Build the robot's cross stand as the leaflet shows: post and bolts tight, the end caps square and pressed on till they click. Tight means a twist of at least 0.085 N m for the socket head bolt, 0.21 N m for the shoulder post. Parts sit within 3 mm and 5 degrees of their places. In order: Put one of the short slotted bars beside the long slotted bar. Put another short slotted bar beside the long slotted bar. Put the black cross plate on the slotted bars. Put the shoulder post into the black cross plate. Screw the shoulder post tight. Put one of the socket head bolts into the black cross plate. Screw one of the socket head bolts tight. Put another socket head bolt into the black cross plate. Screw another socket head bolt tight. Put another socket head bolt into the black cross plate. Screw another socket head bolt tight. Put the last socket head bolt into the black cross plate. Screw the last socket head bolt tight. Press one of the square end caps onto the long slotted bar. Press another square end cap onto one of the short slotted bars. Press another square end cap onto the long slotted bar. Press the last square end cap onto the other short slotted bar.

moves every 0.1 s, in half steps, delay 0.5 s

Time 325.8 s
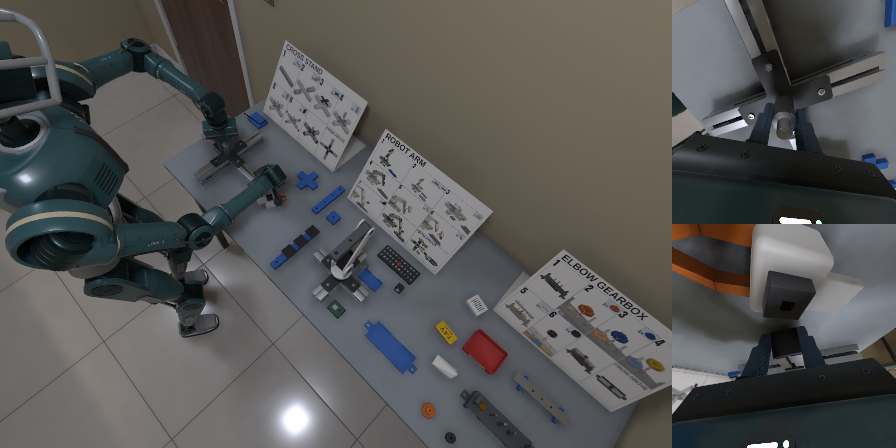C563 R441789432459582539430500428037e412734356 L413773458500600500598500519029e349708498

R511452489
R516438478502496496500 L500488500
R517438470501492488500 L500476500498502500500
R522458458500484476500 L502474500498514500500
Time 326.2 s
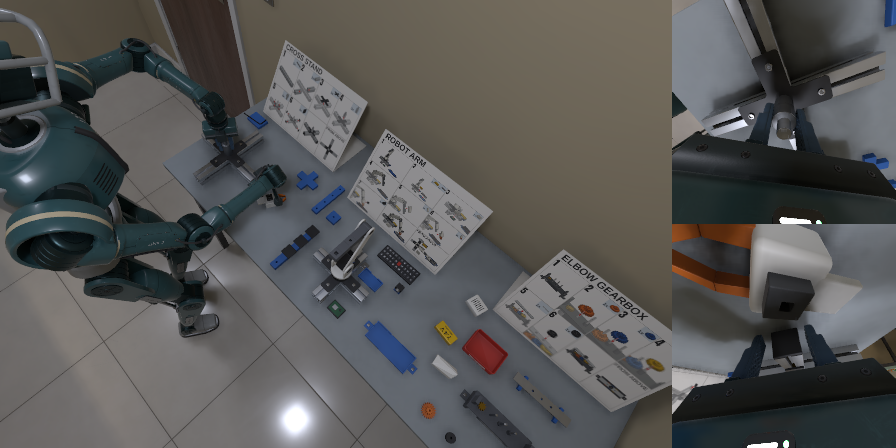C563 R441789432459582539430500428055e412735356 L413773458500600500598500518029e349708498

R527482445501474464500 L504478500500528500500
R535500426499464450500 L500488498500550500500
R542504414500456438500e502526413 L500492498500566500500
R546502405500452432500e499526400 L500492498500576500500
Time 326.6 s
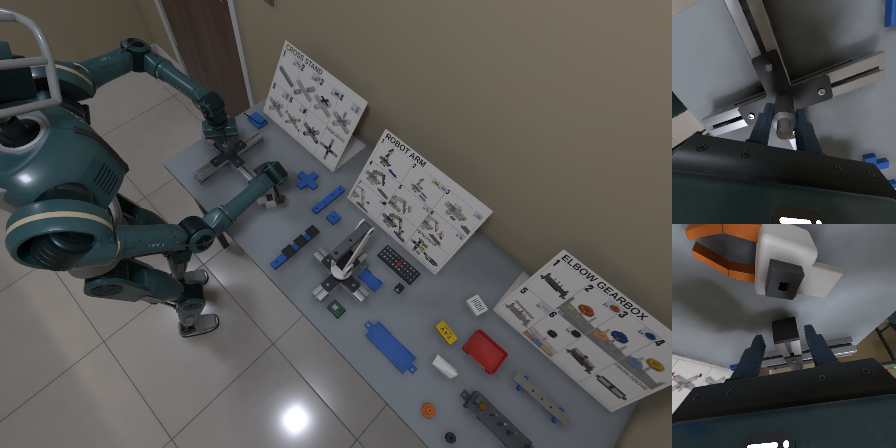C563 R443781430460583539431501428055e414735353 L413773458500600500598500518029e348707498

R546500407500452432500 L500492500500576500500
R548500407500452432500 L502492500500576498500
R548498409500452432500 L500492500500578498500
R546496409500452432500 L500492498500578500500
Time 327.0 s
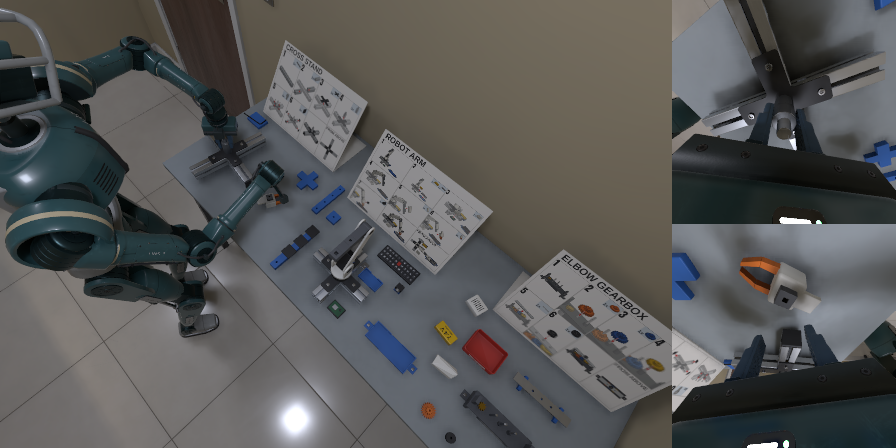C563 R449776419475591534446517417055e416738342 L413770458499600499600501497029e349706499

R546494411500452432500 L500492498500578500500e506486501
R546494411502452430500 L500492500500572500500e506486501
R544494414502452430500 L498492500500564500500e502490502
R539496418500454434500 L500498500500546500500e504496500
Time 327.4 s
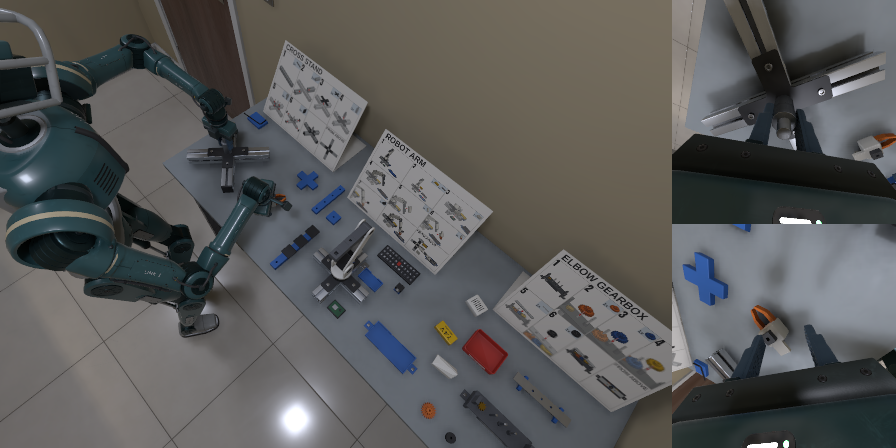C563 R459776400511594531491532406055e416742320 L413770458500600500583500444029e349705499

R535500424501458440500 L500504498500526500500
R525516447502470458500 L500508500500510500500
R514530473502484478500 L498510500500504500500
R503528492501494492500e484512501 L498506500
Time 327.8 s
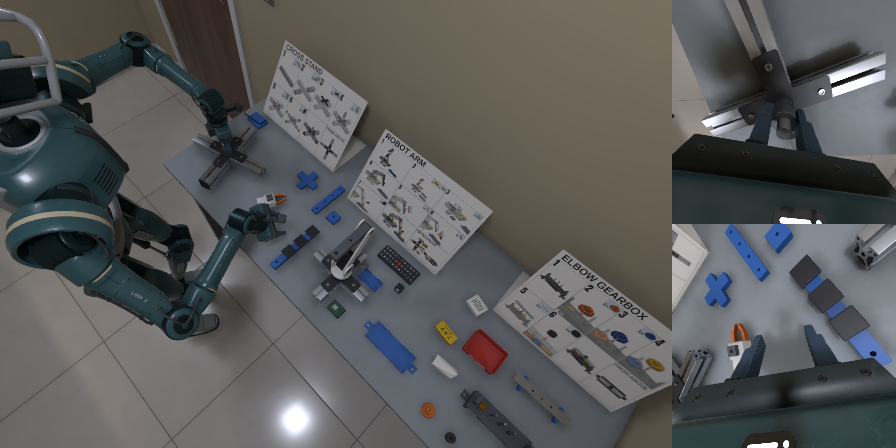C563 R469775381542581541539525411055e411739292 L413770458500600500540500408029e350703500

L498500500
hold
hold
R500510500
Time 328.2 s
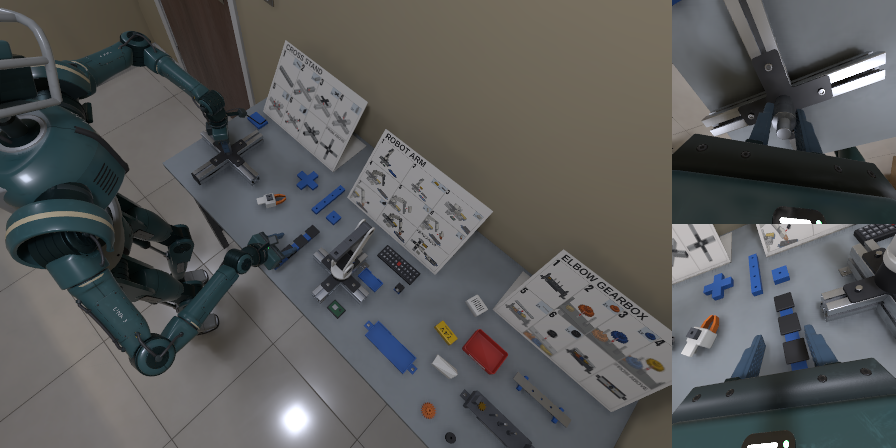C563 R476776366557560556569502427055e404730273 L413772458500600500518500402029e350703500

R500520500
R500522500e487520511
R500518500
R500516500
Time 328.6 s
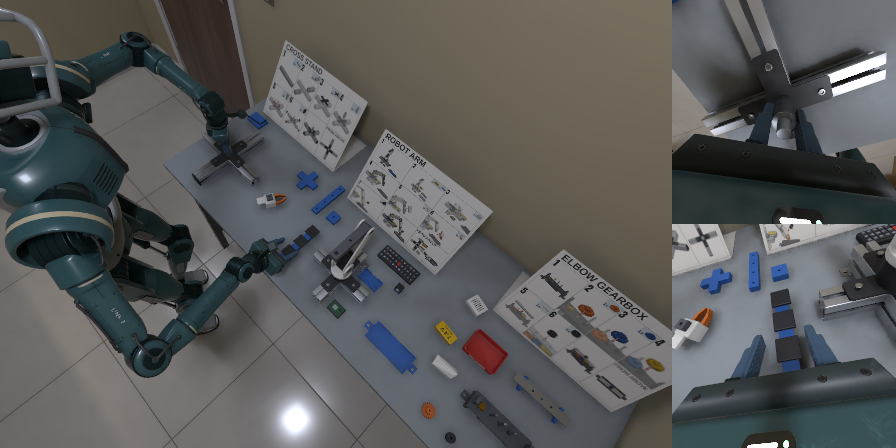C563 R476779365558558558571500429055e402731274 L413773458501600500517500401029e350703499

R500514500e489514509
R500510500e489512507
Re494506505
hold
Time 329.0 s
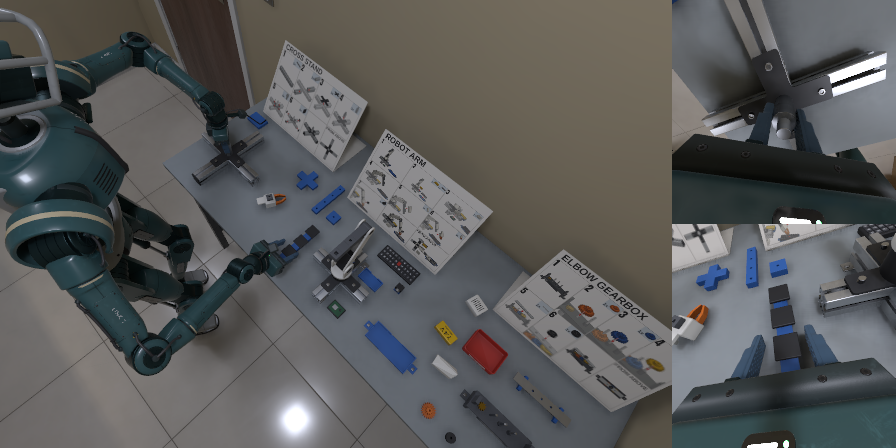C563 R476783365558558558571500429055e401733275 L413773458501600500517500402029e350703499

hold
R500500500500500500472
hold
hold
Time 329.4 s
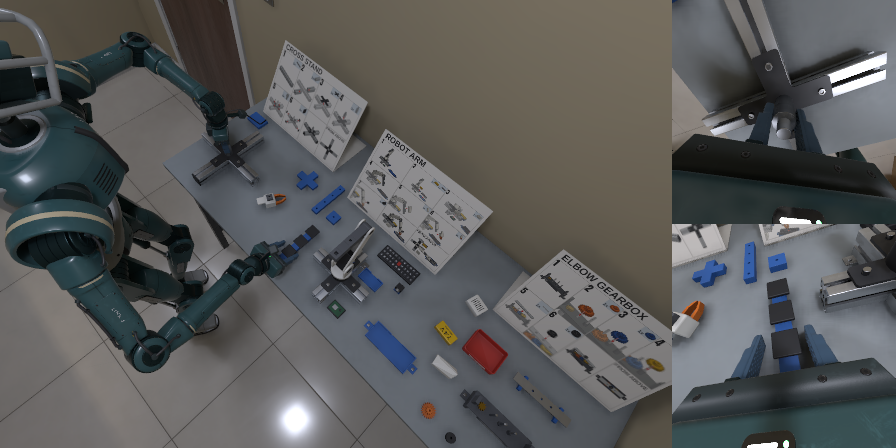C563 R476786365558558558571500429055e399736277 L413773458500600500517500402029e350703499

hold
hold
hold
hold
hold
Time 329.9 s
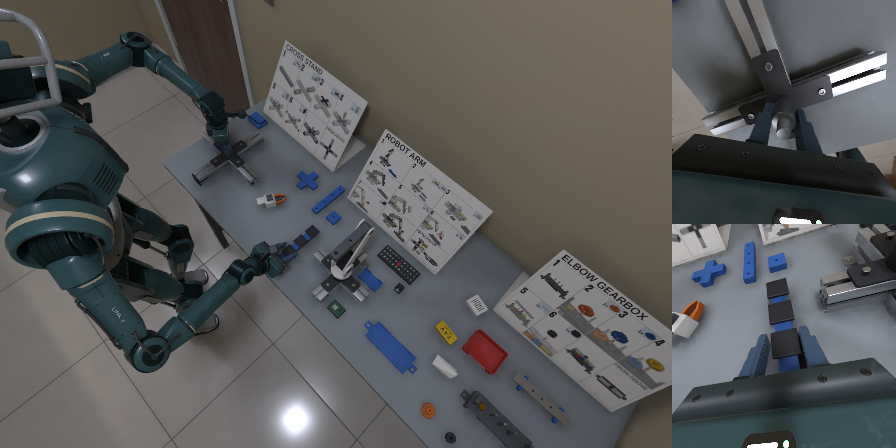C563 R476786365558558558571500429039e399736277 L413773458500600500517500402029e350703499

R500472500
R498444502500502502500
R491438515499510514500e514494501
R483452534501520528500e519512528
R475474556500532544500e524536566
R464496572501540558500e529548600
R457506582500546568500e535546623
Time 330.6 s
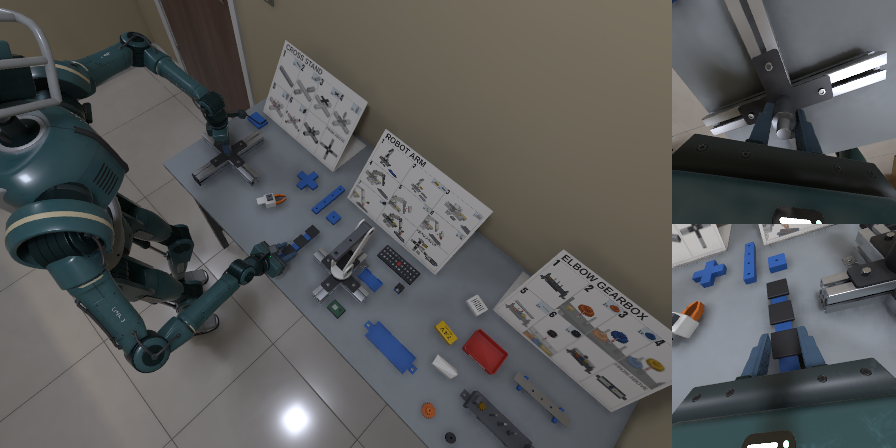C563 R476784365558558558571500429037e399736276 L413773458500600500517500402029e350703499

R455506584501550572500
R452504589499550572500
R450504589499550572500
R450502589499550572500e531490622
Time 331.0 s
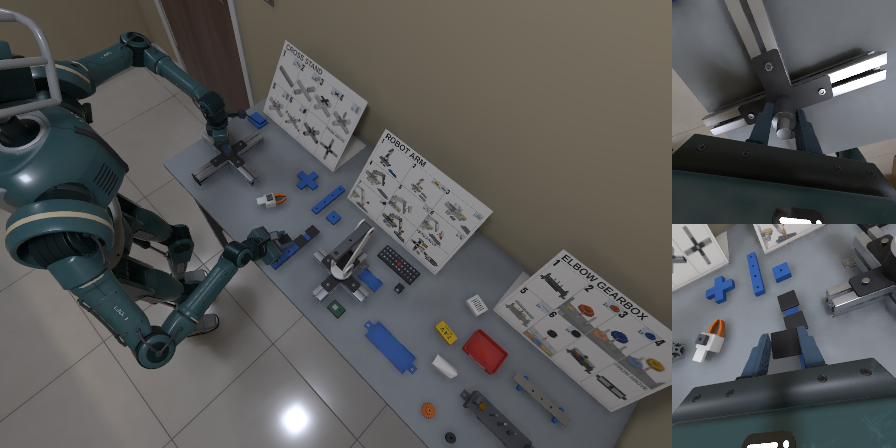C563 R473774372554568550559512420037e402738281 L413773458500600500517500402029e350703499

R450500591501550572500e532478608
R450498591500550570500e529470596
R450496593500550570500e514472593
R454494591502548568500
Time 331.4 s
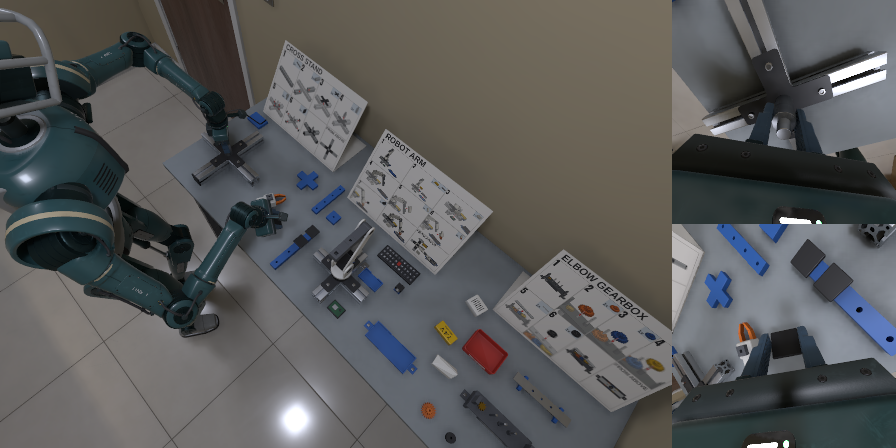C563 R464775389529589536516533407037e409745308 L413773458500600500517500402029e350703499

R457494584502544562500
R468494565500534548500
R478494544501524534500
R490496523501512516500
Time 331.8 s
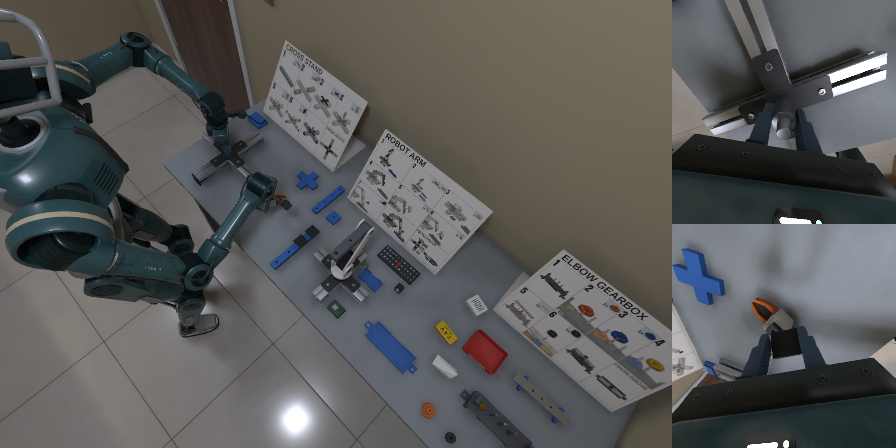C563 R454775408493595532466528410037e415742332 L413773458500600500517500402029e350703499

hold
R500500500500500500500
hold
R502504498
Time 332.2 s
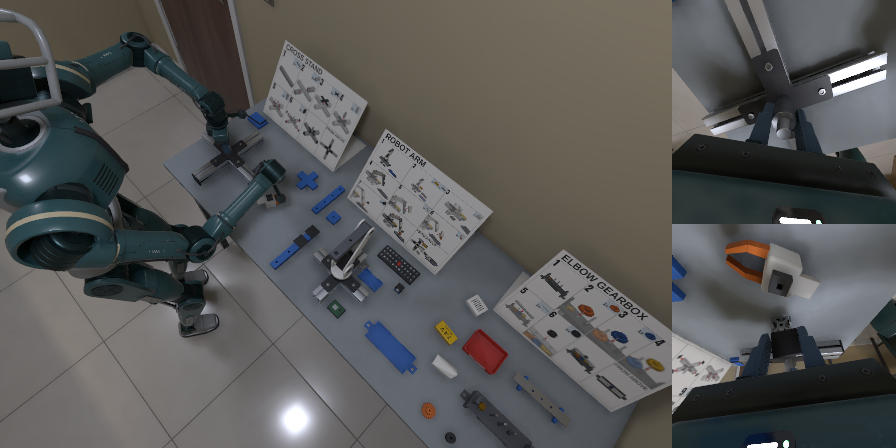C563 R445774425464585538433505426037e415737349 L413773458500600500517500402029e350703499

R502520500
R502538500
R502554502
R502558502500498500500
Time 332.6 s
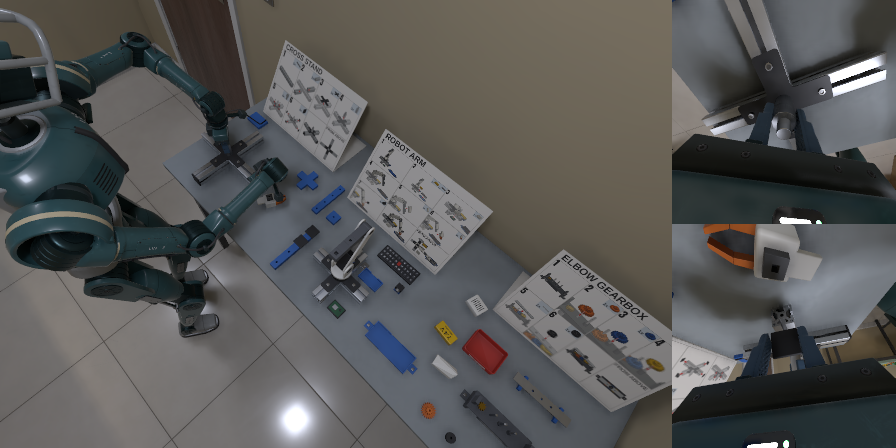C563 R444773428460582541428500430037e415736351 L413773458500600500517500402029e350703499

R502552500
R502540500
R500522500
R500506502
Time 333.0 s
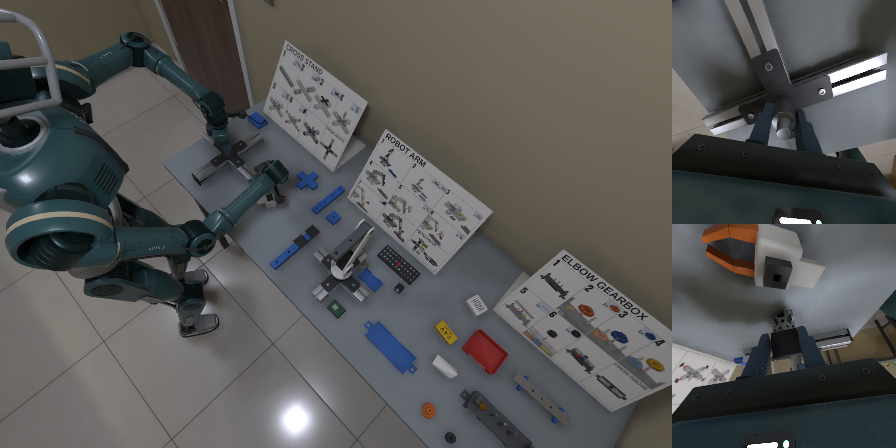C563 R444777428460582541429500430037e415736351 L413773458500600500517500402029e350703499

hold
hold
R496500502500498500500
R493498507
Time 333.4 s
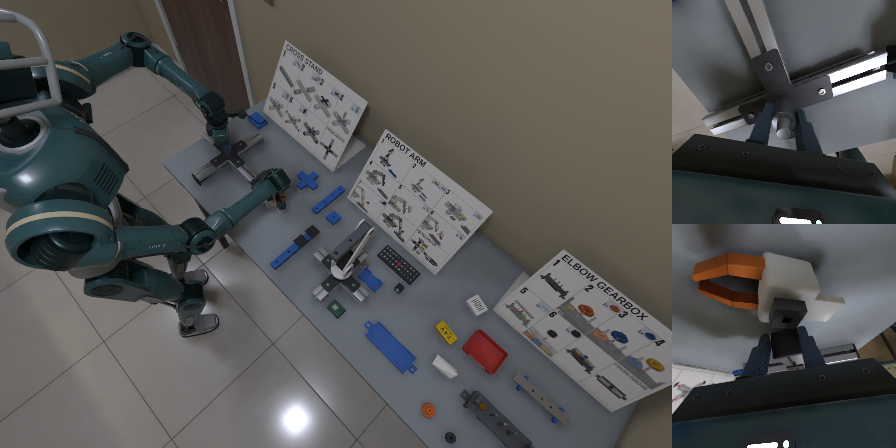C563 R444788428459582540429499429037e415735353 L413773458500600500517500402029e350703499

R491498509
R491500509
R491500507
R493500507
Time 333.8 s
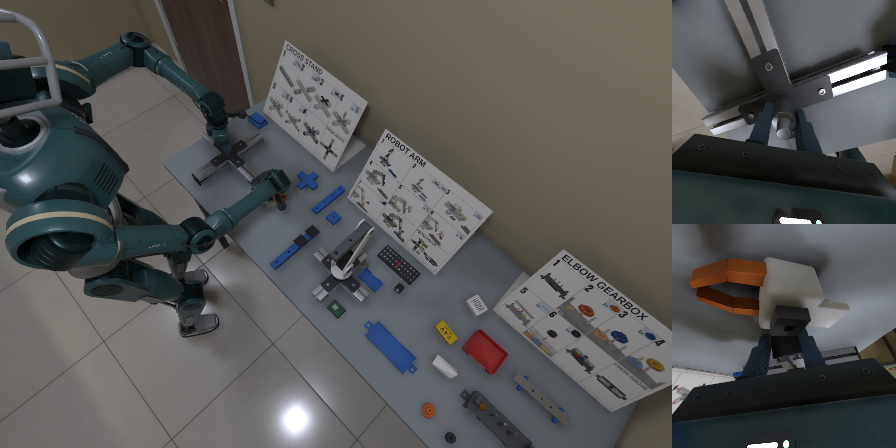C563 R444789429459582541429500429037e414735353 L413773458500600500517500402029e350703499

R495498507
hold
hold
hold
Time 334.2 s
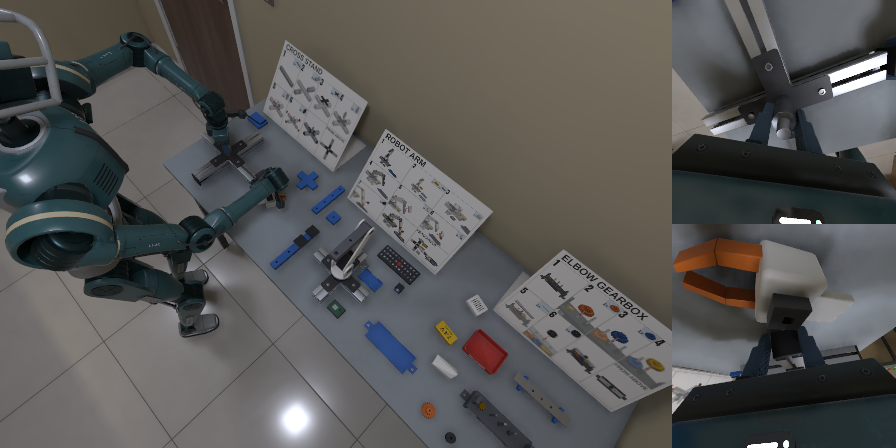C563 R443789430459582540430500429037e414735354 L413773458500600500517500402029e350703499

R495498507
R489498511
R485498515
R484498518502500500500
R478498520
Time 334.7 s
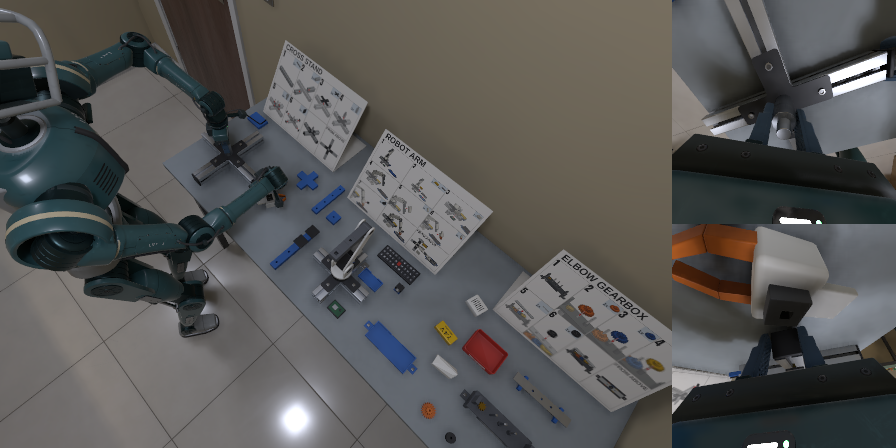C563 R442789431459582540430500429037e413735354 L413773458500600500517500402029e350703499

R476498522
R478498520
R483498516
R491498507
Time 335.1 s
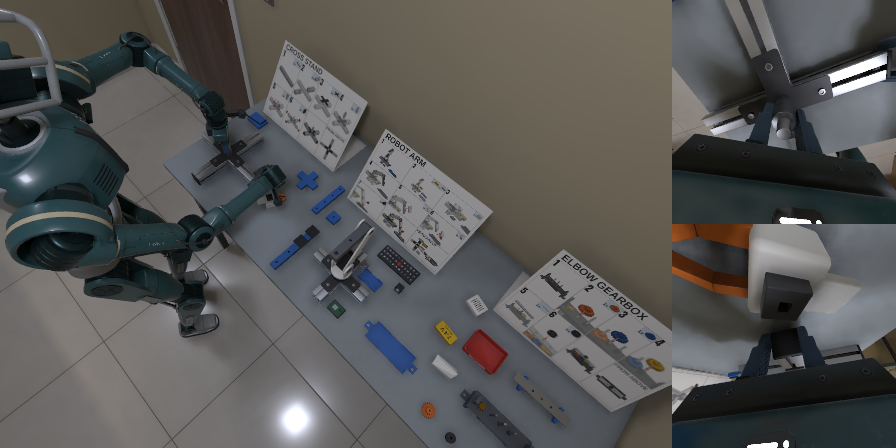C563 R441789432460583540430500429037e413735355 L413773459500600500518500402029e350703500

R500498498e496500502
R509498489e500500498
R513498487
R511498489
hold
